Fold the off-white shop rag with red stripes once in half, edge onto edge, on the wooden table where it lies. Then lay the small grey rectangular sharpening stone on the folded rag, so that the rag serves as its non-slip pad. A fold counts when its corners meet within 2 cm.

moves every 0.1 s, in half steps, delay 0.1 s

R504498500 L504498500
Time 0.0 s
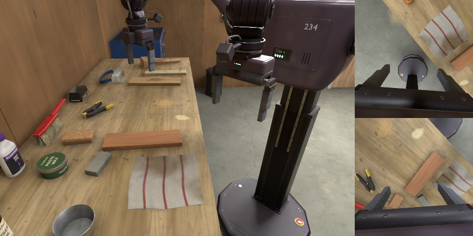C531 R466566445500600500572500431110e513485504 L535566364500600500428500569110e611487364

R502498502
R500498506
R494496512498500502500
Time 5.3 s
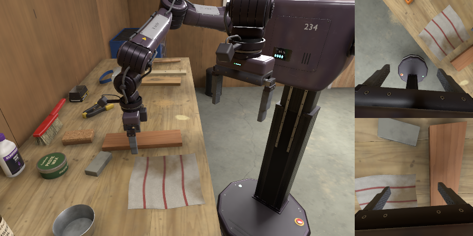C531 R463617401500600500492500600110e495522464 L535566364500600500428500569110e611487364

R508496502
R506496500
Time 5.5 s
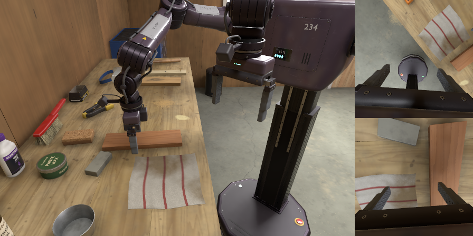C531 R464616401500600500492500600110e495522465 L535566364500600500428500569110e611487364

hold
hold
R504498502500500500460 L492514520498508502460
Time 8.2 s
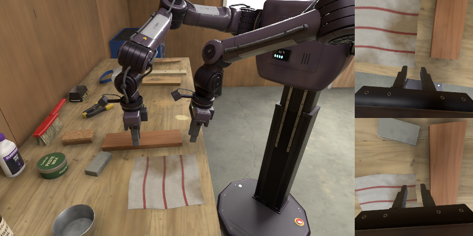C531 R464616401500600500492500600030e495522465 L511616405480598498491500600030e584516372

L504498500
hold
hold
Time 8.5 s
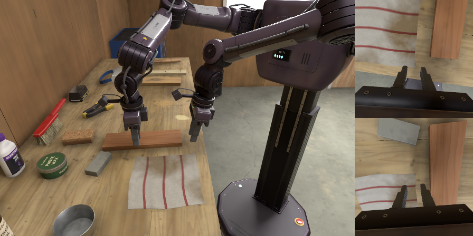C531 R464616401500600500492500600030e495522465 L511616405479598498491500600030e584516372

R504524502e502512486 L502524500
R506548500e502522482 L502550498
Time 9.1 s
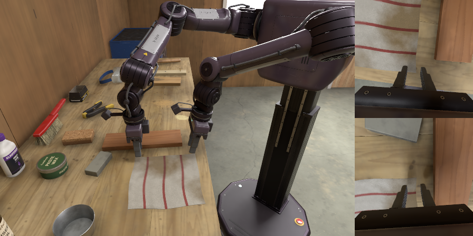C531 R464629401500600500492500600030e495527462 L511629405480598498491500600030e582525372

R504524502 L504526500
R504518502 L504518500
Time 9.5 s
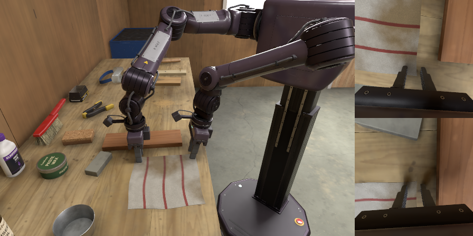C531 R464635401500600500492500600030e495531461 L511634405479598498491500600030e581530372

Le498510502
Re502514494
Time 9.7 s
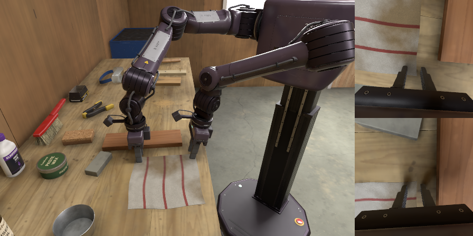C531 R464635401500600500492500600030e495531461 L511634405479598498491500600030e582531372

hold
hold
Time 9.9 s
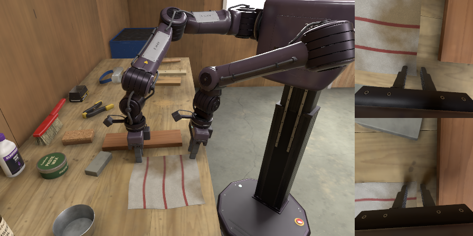C531 R464635401500600500492500600030e495532461 L511634405479598498491501600030e582531372

R502502502502500500470 L502502500502500500470
hold
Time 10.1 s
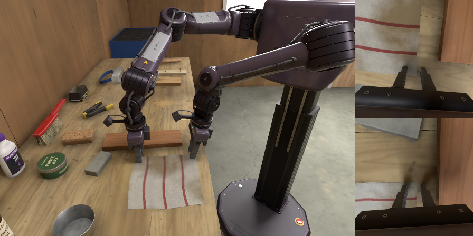C531 R464635401500600500492500600030e495532461 L511634405480598498491500600030e582531372

hold
R504502502500500500500
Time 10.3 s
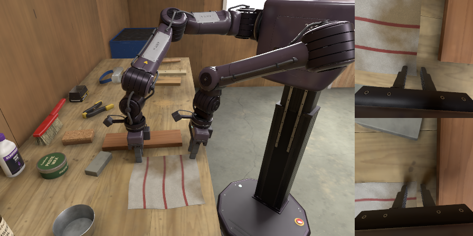C531 R464635400500600500492500600025e495532461 L511634405480598498491500600030e582531372

hold
R502502504
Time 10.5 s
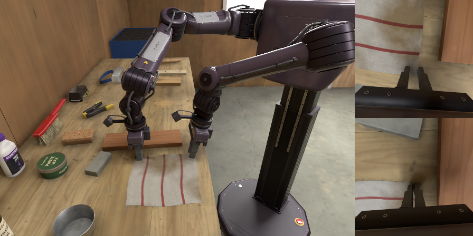C531 R465635400500600500492500600002e495532461 L511634404479598498491500600005e582531372

hold
hold
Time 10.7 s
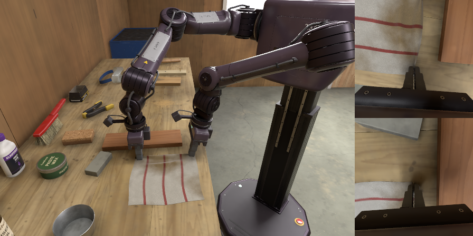C531 R464635400500600500492500600002e495532461 L510634404479598498491500600002e582531372

R502500502 L504500500
R504488494 L504488492
R504474486 L506476484
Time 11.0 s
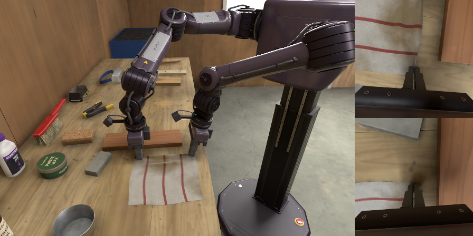C531 R464634400500600500492500600002e495532461 L511634404480598498491500600002e582531372

R504464478 L506466480
R506464478 L508464480
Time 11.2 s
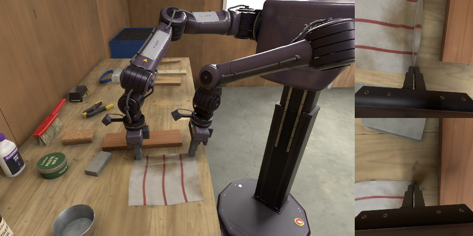C531 R464630398500600500492500600002e496530459 L511630401479598499491500600002e583529369

R506476488 L506476486
hold
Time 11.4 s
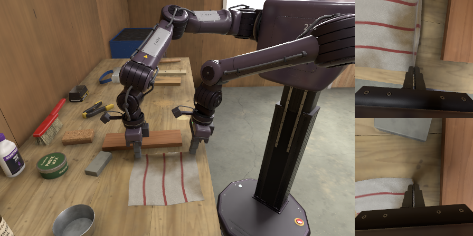C531 R465628396500600500492500600002e497530458 L511627400479598499491500600002e584527368

R502498502
hold
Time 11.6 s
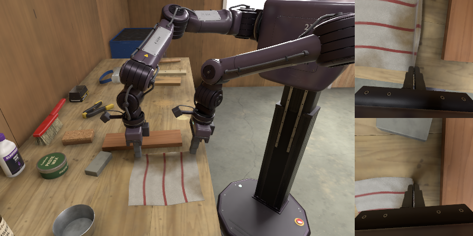C531 R465628396500600500492500600002e497529458 L511627400479598499491500600002e584527368

hold
hold
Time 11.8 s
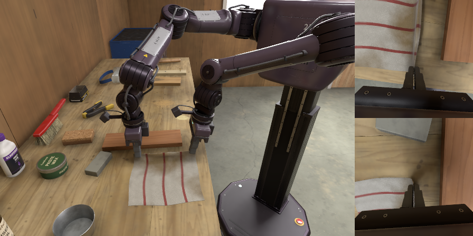C531 R464628396500600500492500600002e497529458 L511627400480598498491500600002e584527368

R506480484498500500500 L506480482504500502500e510486488
R507462466494500500500 L505460462508500502500
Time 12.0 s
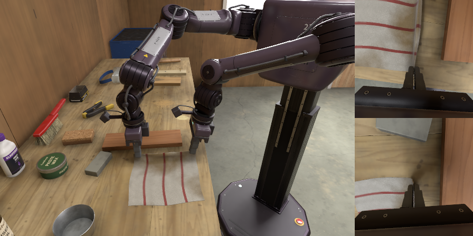C531 R465627396500600500492500600002e497529458 L511627400479598499491499600002e584527368

R509452450490500500500 L507450448512500500500
R509452442488500500500 L509452442516500500500
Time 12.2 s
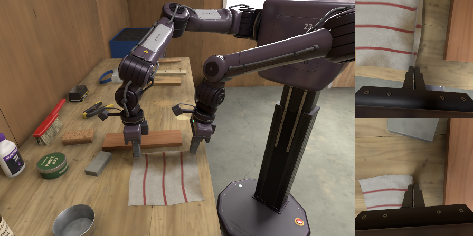C531 R465622391500600497492503600002e497528457 L511622394479598502491496600002e587524364

R507462434482500498500 L507464438522500502500
R507476428474500496500 L507478434530500503500
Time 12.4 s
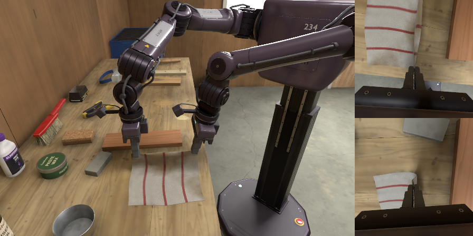C531 R466617384500600492492508599002e499526454 L512617387479597509491489599002e592522359

R507498426472500499500 L507496432532500503500
R507514428472500499500 L507510434530500503500
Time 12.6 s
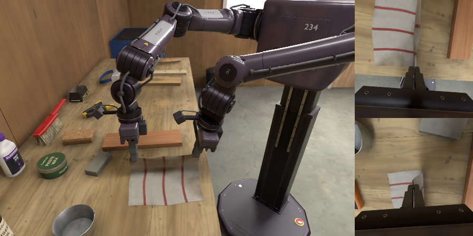C531 R466616375502598481492519598002e499527453 L512615380477595521492477597002e598523354

R509526436476500498500 L507524438526500502500
R507534446482500500500 L507534442520500502500
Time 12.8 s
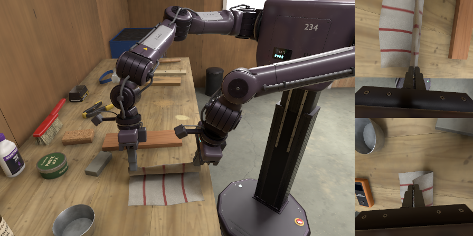C531 R467618367503596472492528596002e499530452 L513617372476592531492466594002e602526349

R507536456488500500500 L507538450516500502500
R507534462492500500500 L507536458512500502500
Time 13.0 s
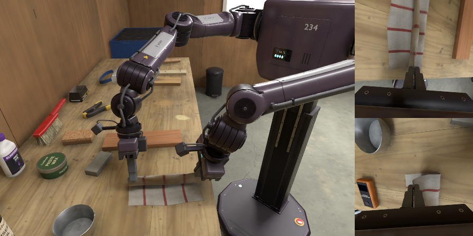C531 R467624360503594466492534594002e501536448 L513622365476589539492458591002e603532348

R507528470 L505532466
R506526478 L506530474
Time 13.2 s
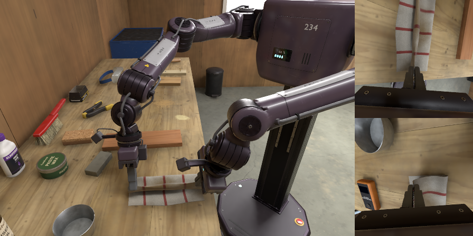C531 R468626357503593465492536593002e503538446 L514625361476588541492456589002e603534348

R504520484 L506526482
R506514488 L504518486
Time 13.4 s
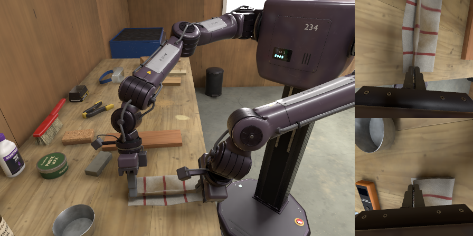C531 R468629354503593465492536593002e506540442 L514629359476588541493456589002e602536349

R504506496 L504508492
L504502500
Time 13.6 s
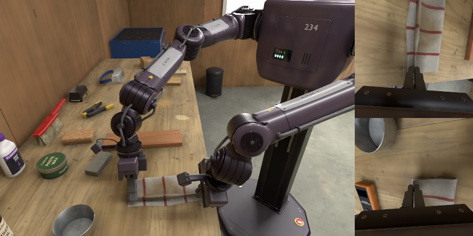C531 R468631353503593465492536593002e508543439 L514631357476588541493456590002e601538349

hold
hold
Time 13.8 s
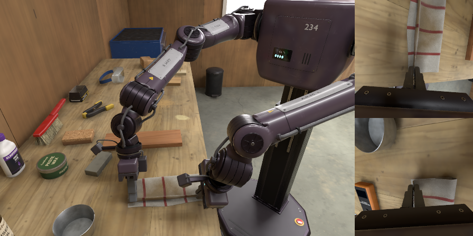C531 R468631353503593465492536593002e509543438 L514631357475588541492456590002e601538349

hold
hold
R506498506
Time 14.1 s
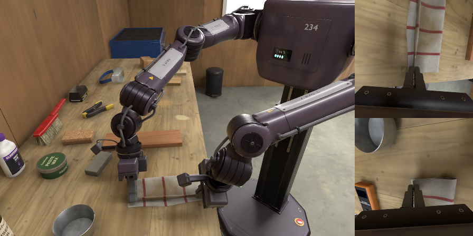C531 R468631353503593464492536593002e509543438 L514631357476588541492456590002e601538349

R506498510 L504498504
hold
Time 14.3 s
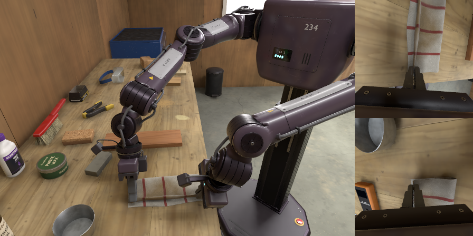C531 R468631353503593465492536593002e509543438 L514631357476588541492456590002e601538349

hold
hold
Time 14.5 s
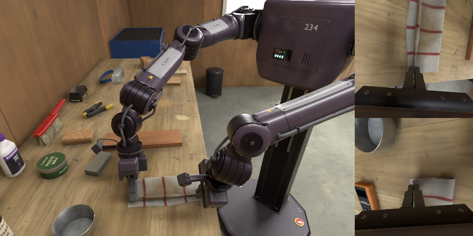C531 R468631353503593464492536593002e508543439 L514631357476588541492456590002e601538349

hold
R504498504500500500526 L504500502500500500526
hold
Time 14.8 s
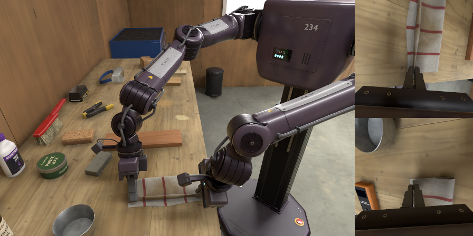C531 R468631353503593464492536593002e508543439 L514631357476588541492456590002e601538349

hold
hold
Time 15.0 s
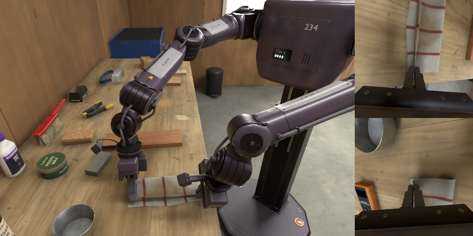C531 R468631353503593465492536593002e508543439 L514631357476588541492456590002e601538349

hold
hold
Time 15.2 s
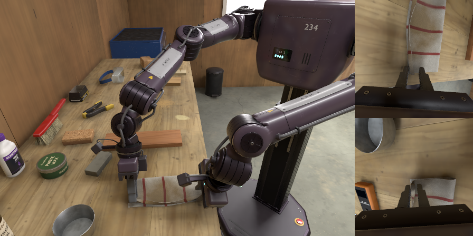C531 R468631353503593465492536593022e508543439 L514631357476588541492456590028e601538349

R506498506
hold
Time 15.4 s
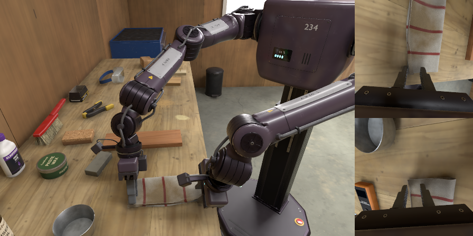C531 R468631353503593464492536593028e508543439 L514631357476588541492456590028e601538349

hold
R504492506500500500540 L502496500
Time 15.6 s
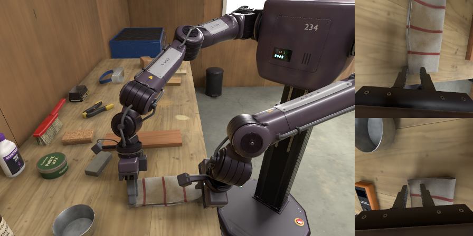C531 R468631353503593464492536593028e508543439 L514631357476588541492456590028e601538349

R504464506502494504540 L504492496
R502434508504486508540 L504486492e492490506
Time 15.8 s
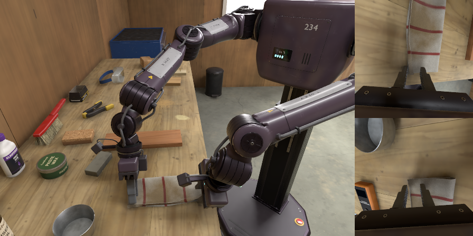C531 R468631353503593464492536593028e508542439 L514631357476588541492456590028e601538349

R492418522504482510540 L504482492
R481420538504478510540 L506480494
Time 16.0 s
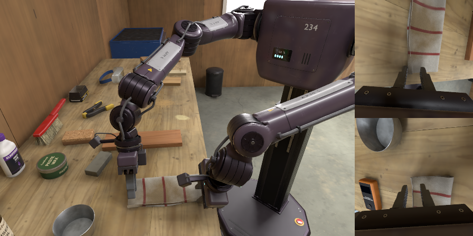C531 R467624353502594466486534593030e507537440 L514630356476588541492456590028e601537349

R471450545502466518530 L504480496
R465480547498452526500 L502480498
